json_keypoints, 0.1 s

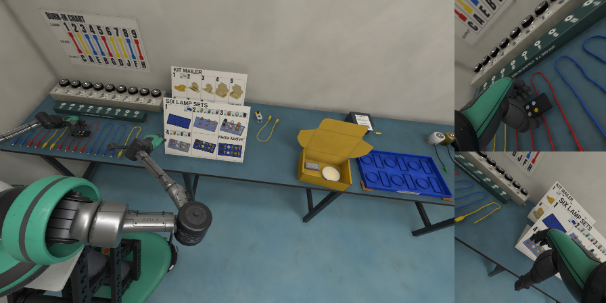R 417 -232 963, 8 1 -100, 100 5 8, 96, tips 15 -10 124, 21 103 125, 4 103 125, -13 104 121, -28 102 103. L 583 267 819, -1 0 -100, -100 -9 1, 52, tips 15 -14 124, 21 -80 125, 4 -81 126, -12 -80 121, -27 -83 109. Base. Camera -86 -585 1746, 58 3 -82, 11 -99 5
{"right": {"points": [407.2, -232.6, 1082.4, 359.5, -234.8, 958.0, 474.9, -229.2, 967.7], "thumb": [15.2, -9.7, 123.8], "index": [21.4, 103.1, 124.7], "middle": [4.1, 103.5, 125.3], "ring": [-12.7, 104.3, 121.4], "little": [-28.2, 102.3, 103.4]}, "left": {"points": [584.1, 266.9, 939.1, 547.6, 264.4, 819.3, 619.2, 270.6, 819.0], "thumb": [15.1, -13.6, 124.3], "index": [20.7, -80.2, 125.1], "middle": [3.9, -80.6, 125.6], "ring": [-12.4, -80.2, 121.3], "little": [-27.4, -82.9, 109.4]}, "base": [0.0, 0.0, 0.000]}

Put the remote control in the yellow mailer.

{"right": {"points": [407.3, -232.7, 1082.3, 359.5, -234.8, 957.9, 475.0, -229.2, 967.5], "thumb": [15.2, -9.1, 123.4], "index": [21.4, 103.5, 124.8], "middle": [4.2, 103.2, 125.3], "ring": [-12.6, 103.8, 121.3], "little": [-28.2, 102.3, 103.7]}, "left": {"points": [582.3, 267.9, 936.8, 547.0, 265.1, 816.7, 618.4, 271.9, 816.9], "thumb": [15.2, -13.7, 124.3], "index": [20.7, -80.3, 125.1], "ring": [-12.4, -80.4, 121.3], "little": [-27.5, -83.0, 109.4]}}
